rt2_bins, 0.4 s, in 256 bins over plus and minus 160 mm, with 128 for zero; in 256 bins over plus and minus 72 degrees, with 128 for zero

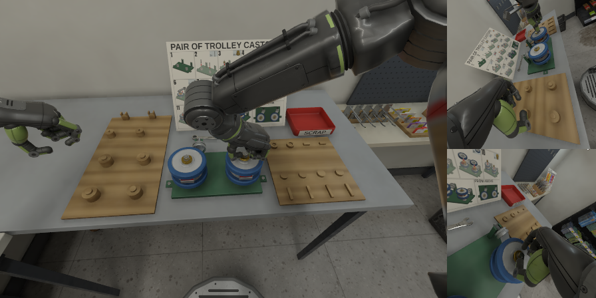R 417 -57 107, 0 0 -100, 38 -92 0, 10, tips 17 29 106, 18 65 108, 7 44 74, -10 41 65, -22 40 59. L 388 369 167, 1 -1 -100, -56 83 -1, 13, tips 18 -27 106, 17 -67 107, 6 -44 75, -10 -40 66, -22 -39 59. Base. Head 0 48. Camera 101 3 489, 67 0 -75, 0 -100 0

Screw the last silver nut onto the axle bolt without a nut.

0 131 129 128 128 127 217 227 128 128 128 128 128 128 128 128 128 128 128 128 128 128 128 128 128 128 128 128 128 220 128 128 128 128 128 128 128 128 128 128 128 128 128 128 128 128 128 128 128 128
